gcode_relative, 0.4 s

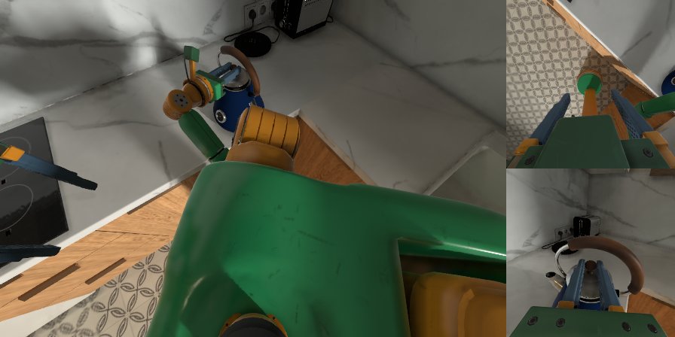R 213 -515 1085, -31 -92 -22, -95 32 0, 22. L 327 -46 1183, 0 0 -100, 0 -100 0, 80. Camera 64 -61 1425, 8 -39 -92, -98 -19 0

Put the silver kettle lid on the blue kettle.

T1 G91 G1 X-3.1 Y-3.6 Z0.0 A0.0 B0.0 C0.0 S0.0
